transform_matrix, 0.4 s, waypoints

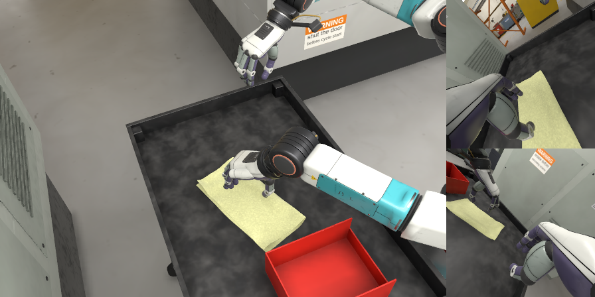R 511 -342 1013, 17 4 -98, 95 26 18, 34, tips 15 23 122, 21 72 123, 4 72 123, -13 73 120, -28 74 108. L 637 -102 924, 2 -1 -100, -52 85 -1, 60, tips 15 -11 122, 21 -85 123, 4 -85 123, -13 -86 119, -28 -86 105. Camera 854 437 1698, -19 -64 -74, -93 37 -8
right matrix: -0.266 0.949 0.170 0.511 0.964 0.262 0.044 -0.342 -0.003 0.176 -0.984 1.013; gripper: 0.034; thumb: 0.015 0.023 0.122; index: 0.021 0.072 0.123; middle: 0.004 0.072 0.123; ring: -0.013 0.073 0.120; little: -0.028 0.074 0.108
left matrix: -0.851 -0.524 0.018 0.637 -0.525 0.851 -0.006 -0.102 -0.012 -0.015 -1.000 0.924; gripper: 0.060; thumb: 0.015 -0.011 0.122; index: 0.021 -0.085 0.123; middle: 0.004 -0.085 0.123; ring: -0.013 -0.086 0.119; little: -0.028 -0.086 0.105

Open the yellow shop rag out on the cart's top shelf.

right matrix: -0.252 0.953 0.170 0.498 0.968 0.248 0.048 -0.350 0.003 0.177 -0.984 1.016; gripper: 0.035; thumb: 0.015 0.022 0.122; index: 0.021 0.072 0.122; ring: -0.013 0.072 0.120; little: -0.028 0.074 0.107
left matrix: -0.946 -0.325 0.000 0.637 -0.325 0.946 0.003 -0.120 -0.001 0.002 -1.000 0.894; thumb: 0.015 -0.010 0.122
